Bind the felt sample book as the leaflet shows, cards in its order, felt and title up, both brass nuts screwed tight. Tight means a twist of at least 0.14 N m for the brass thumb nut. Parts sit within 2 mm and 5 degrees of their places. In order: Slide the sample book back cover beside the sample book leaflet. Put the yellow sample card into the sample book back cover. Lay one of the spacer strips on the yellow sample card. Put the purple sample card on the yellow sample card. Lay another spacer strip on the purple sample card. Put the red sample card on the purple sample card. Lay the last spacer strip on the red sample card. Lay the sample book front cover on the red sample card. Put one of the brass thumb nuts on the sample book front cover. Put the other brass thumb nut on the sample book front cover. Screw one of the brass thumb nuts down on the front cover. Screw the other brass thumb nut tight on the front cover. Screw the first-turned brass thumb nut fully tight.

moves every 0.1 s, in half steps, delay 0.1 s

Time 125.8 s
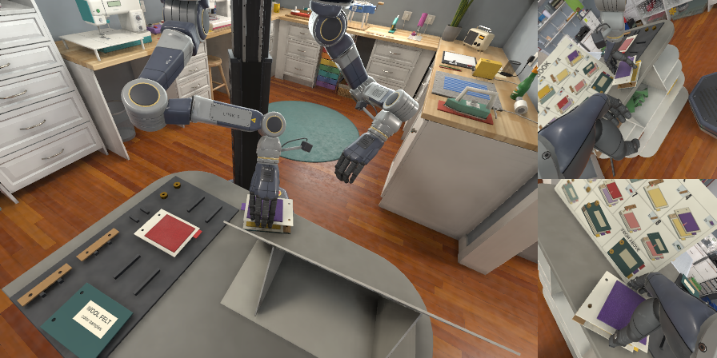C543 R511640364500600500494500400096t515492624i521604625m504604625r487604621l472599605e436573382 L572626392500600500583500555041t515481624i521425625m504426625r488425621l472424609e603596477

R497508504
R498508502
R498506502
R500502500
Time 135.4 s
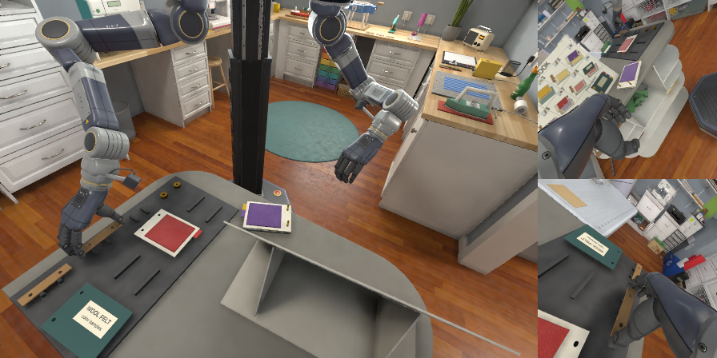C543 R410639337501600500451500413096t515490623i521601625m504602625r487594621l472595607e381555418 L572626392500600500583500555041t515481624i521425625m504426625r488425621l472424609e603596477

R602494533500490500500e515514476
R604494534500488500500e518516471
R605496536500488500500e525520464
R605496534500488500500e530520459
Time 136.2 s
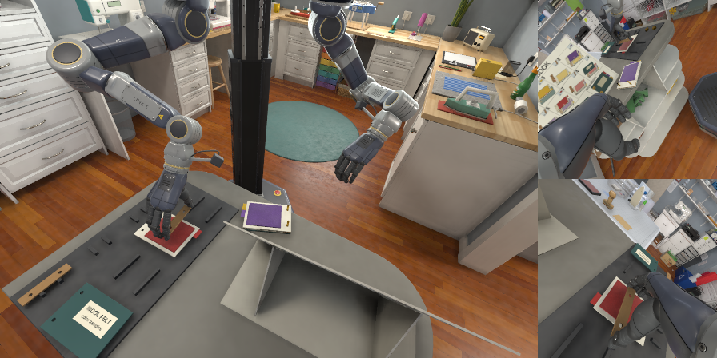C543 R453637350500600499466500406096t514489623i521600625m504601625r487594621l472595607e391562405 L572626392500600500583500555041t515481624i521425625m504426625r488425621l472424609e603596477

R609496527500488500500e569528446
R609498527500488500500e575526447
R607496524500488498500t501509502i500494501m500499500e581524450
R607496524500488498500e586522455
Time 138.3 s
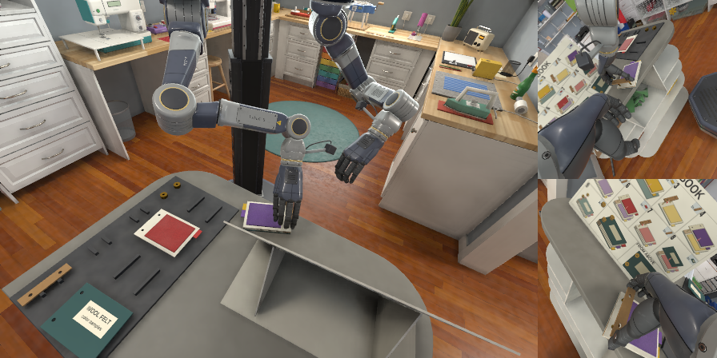C543 R527639362501600500492500400096t515489624i522600625m504601625r487594621l472595607e452575381 L572626392500600500583500555041t515481624i521425625m504426625r488425621l472424609e602596477

hold
R496498501
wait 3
R496502499504500501500
R496506499506500501500
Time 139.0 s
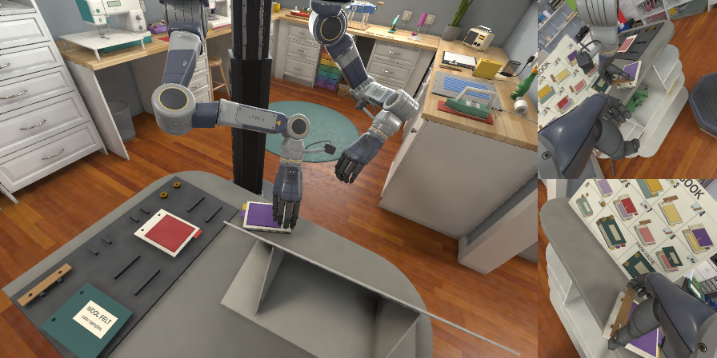C543 R527639362500600500492500400096t515489624i522600625m504601625r487594621l472595607e451575381 L572626392500600500583500555041t515481624i521425625m504426625r488425621l472424609e602596477

R496508499504500499500
R498508502
R498508500
R498508500
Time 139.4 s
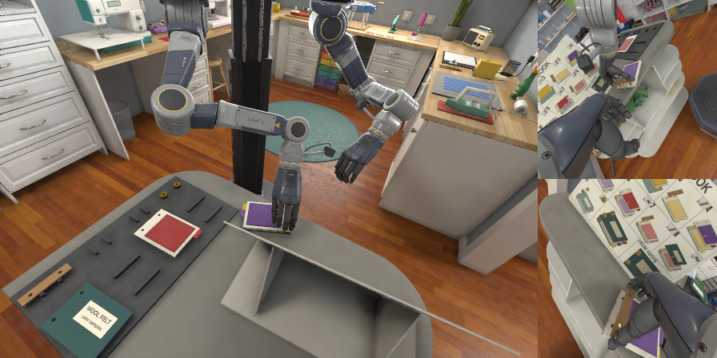C543 R526641362501600503492503400096t515489623i522600625m504601625r487594621l472595607e451575382 L572626392500600500583500555041t515481624i521425625m504426625r488425621l472424609e602596477

hold
hold
hold
R498510502
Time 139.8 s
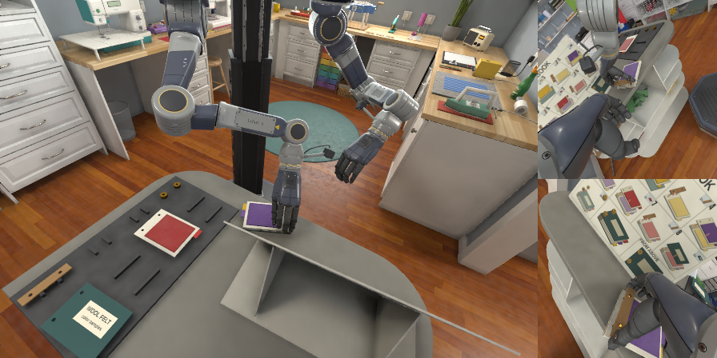C543 R526642362501600503492503400096t515489623i522600625m504601625r487594621l472595607e451576382 L572626392500600500583500555041t515481624i521425625m504426625r488425621l472424609e602596477

R500522502
R499524504
R499518504
R497514504
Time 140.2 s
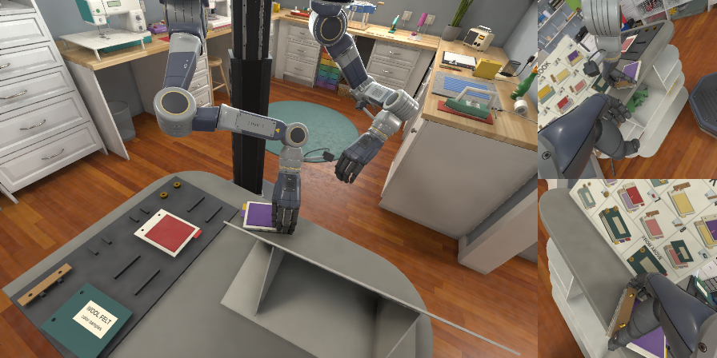C543 R527646362501600503492503400096t515488623i522601624m504600625r487594621l472595607e451578383 L572626392500600500583500555041t515481624i521425625m504426625r488425621l472424609e602596477

hold
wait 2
Rt501505501i500496501
Rt500501500i500500501m500499500
Rt500499500i500502500m500502500r500502500l500501499
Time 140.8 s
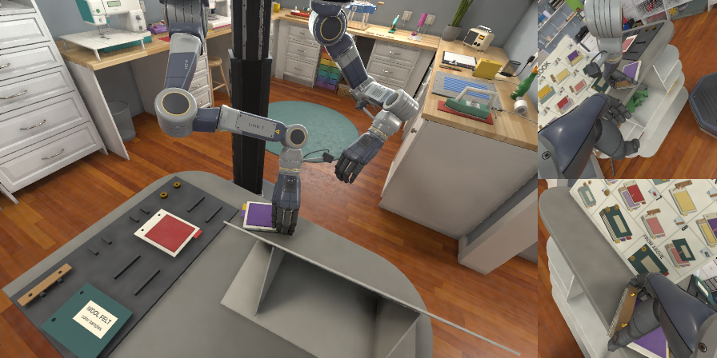C543 R527646362501600503492503400096t515488623i522601624m504601625r487594621l472595607e452578383 L572626392500600500583500555041t515481624i521425625m504426625r488425621l472424609e602596477

Rt500497499i500503500m500503500r500504500l500503499
Rt500497499i500503499m500505500r500505500l500504498
Rt500499500i500505499m500504500r500508500l500507497
Rt500501500i500503499r500514500l500507496
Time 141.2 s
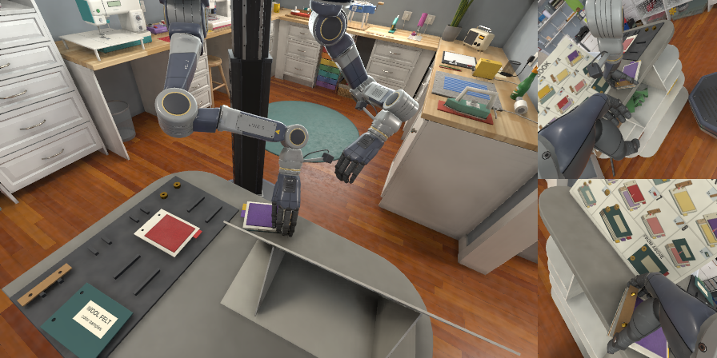C543 R527647362500600502492502400096t515484622i522605624m503605625r488596621l473596606e452578383 L572626392500600500583500555041t515481624i521425625m504426625r488425621l472424609e602596477

Rt500503501i499501500r500514500l499507496
Ri499498501
Rt500502501r500499500
Rl499504498
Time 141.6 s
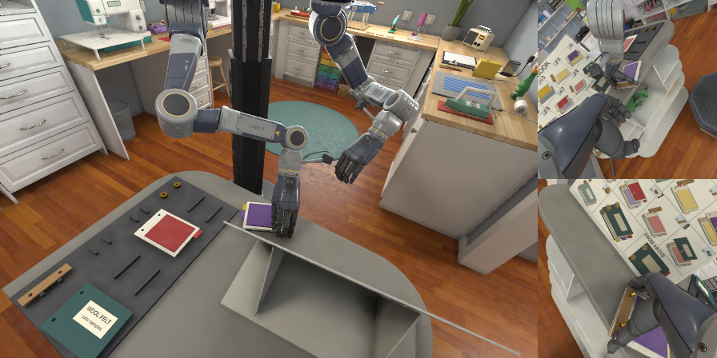C543 R526647362500600503492503400096t515486622i521606624m503606625r487610621l473600604e452578383 L572626392500600500583500555041t515481624i521425625m504426625r488425621l472424609e602596477

Rr500497500
hold
Ri500499500
hold
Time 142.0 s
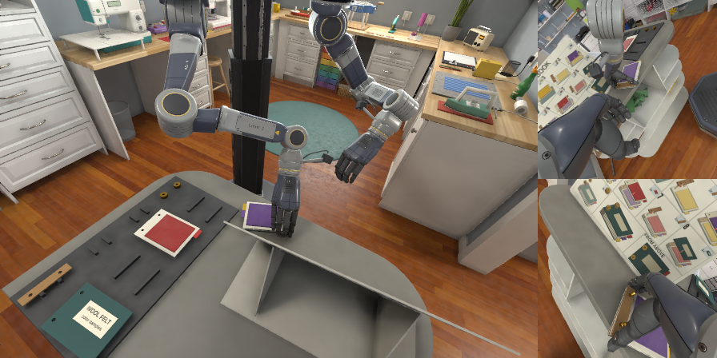C543 R527647362501600503492503400096t515487623i521606624m503606625r488607621l472604603e452578383 L572626392500600500583500555041t515481624i521425625m504426625r488425621l472424609e602596477

Re499506504
Re495530517
Re492550533
Re493558539
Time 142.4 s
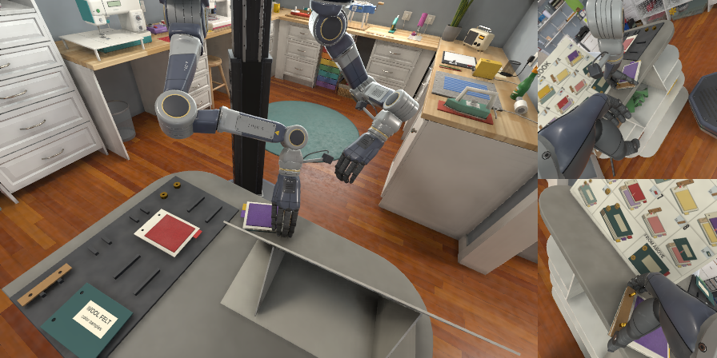C543 R527647362501600503492503400096t515487623i521605624m503606625r488607621l472604602e451581385 L572626392500600500583500555041t515481624i521425625m504426625r488425621l472424609e602596477

Re496554542
Re500552545
Re503542539
hold
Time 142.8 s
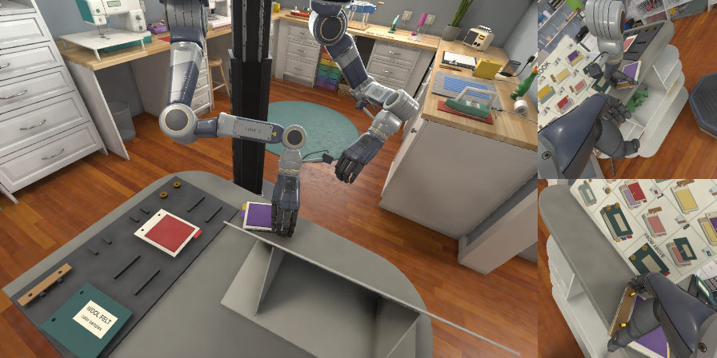C543 R527647362501600503492503400096t515487623i521605624m503606625r488607621l472604602e450595396 L572626392500600500583500555041t515481624i521425625m504426625r488425621l472424609e602596477

hold
hold
R500482502
R497464504500498500500
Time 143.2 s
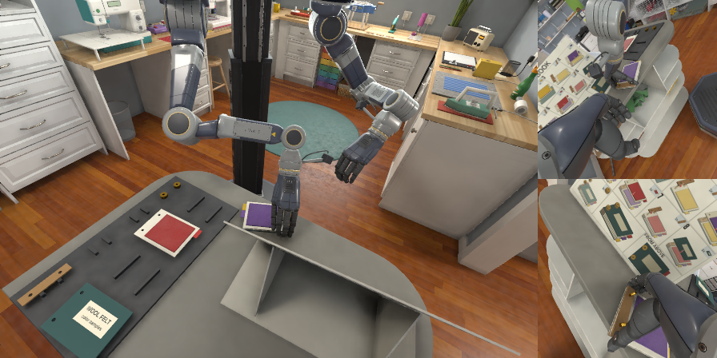C543 R527647362501600503492503400096t515487623i521605624m503606625r488607621l472604602e450595396 L572626392500600500583500555041t515481624i521425625m504426625r488425621l472424609e602596477

R489448502500492500500
R480444500500486500500
R467460500500476500500
R461484501500468500500
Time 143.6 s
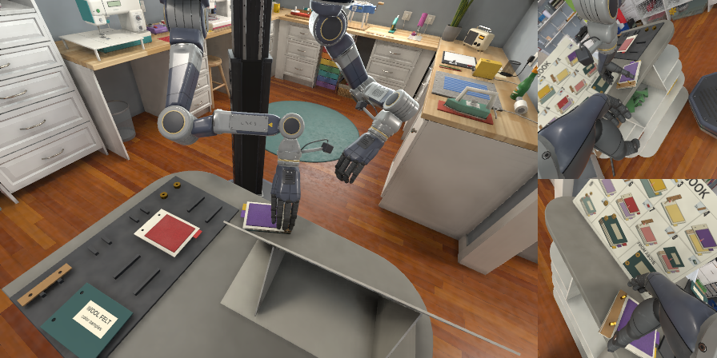C543 R524636362500600503500503400096t515487623i521605624m503606625r488607621l472604602e444594395 L573626392500600500583500555041t515481624i521425625m504426625r488425621l472424609e602596477

R457494500500464500500
R457496500500464500500e431494511
R459496500500464500500e431490511
R459496502500464500500e432488514
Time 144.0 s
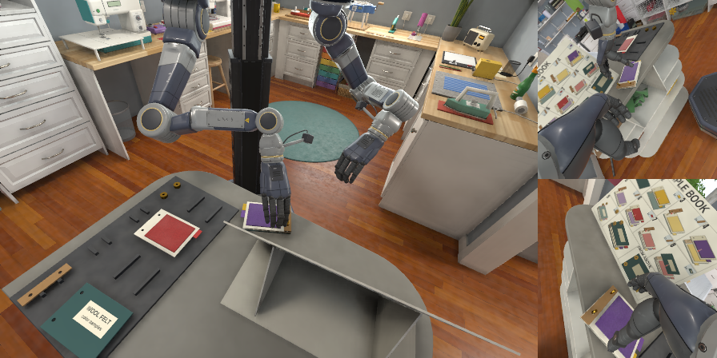C543 R515635362499600503526503404096t515487623i521605624m503606625r488607621l472604602e429593398 L572626392500600500583500555041t515481624i521425625m504426625r488425621l472424609e602596477

R457496502500464500500
R457496500500464500500
R460496498500464500500
R462498499500464500500
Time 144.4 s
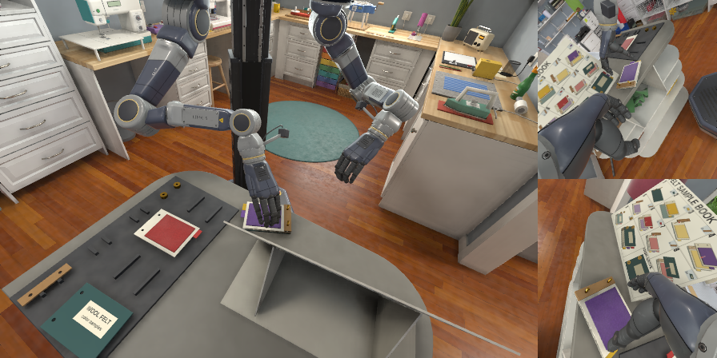C543 R506634362499600502552503414096t515487623i521605624m503606625r488607621l472604602e415590401 L572626392500600500583500555041t515481624i521425625m504426625r488425621l472424609e602596477

R460498497500462500500
R460498497500462500500e446458504
R460498497500464500500e451452503
R460498497500464498500e457452502
